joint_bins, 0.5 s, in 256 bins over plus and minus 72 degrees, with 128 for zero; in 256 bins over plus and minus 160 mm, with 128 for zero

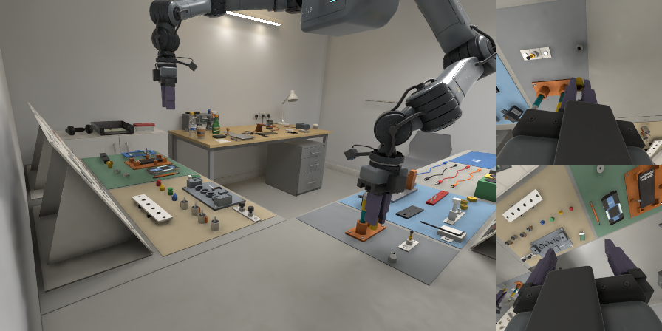R joints 83 19 -108 64 -69 3 137, 577 -160 287, 0 0 -100, 0 -100 0, 94. L joints -29 25 19 94 -60 -54 138, 209 443 82, 1 0 -100, 100 -2 1, 14. Torso joints 730. Base. Camera 719 844 360, -40 -87 -28, -91 40 4

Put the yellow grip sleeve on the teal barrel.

128 128 128 128 128 128 128 255 103 142 127 169 108 134 132 1 128 128 128 128
